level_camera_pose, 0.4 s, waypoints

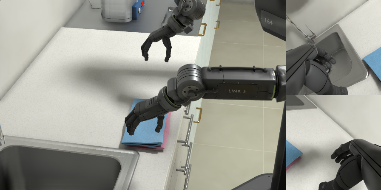R 27 754 1392, -10 99 -11, -99 -9 7, 53, tips 13 6 104, 18 72 105, 3 72 105, -10 73 102, -23 75 92. L -12 754 1008, -9 99 13, 99 10 -7, 52, tips 13 -7 104, 18 -72 105, 3 -72 105, -11 -72 102, -23 -74 92. Camera 886, -1 54 84, 100 2 0
R507688598490599489401491507053t500500500i500500500m500500500r500500500l500500500 L497688502491599513599510493052t500500500i500500500m500500500r500500500l500500500

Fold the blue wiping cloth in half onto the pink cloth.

done
